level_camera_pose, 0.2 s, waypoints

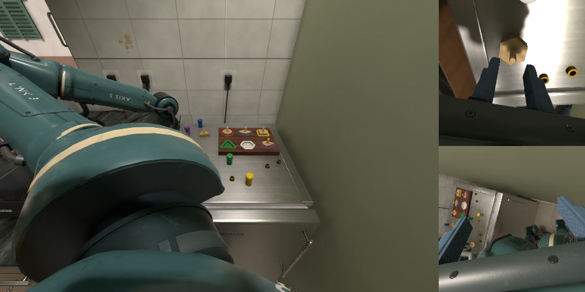R 255 -111 -213, 37 74 56, 44 40 -81, 110. L -155 393 402, -2 100 -7, 95 0 -31, 32. Base. Head 60 38. Camera 469, 0 62 79, 100 0 0
R564472197537574556544540419110 L461598351498600493595500469032 B500500500 E500500

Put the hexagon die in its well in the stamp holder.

L461603350498600493595500469032
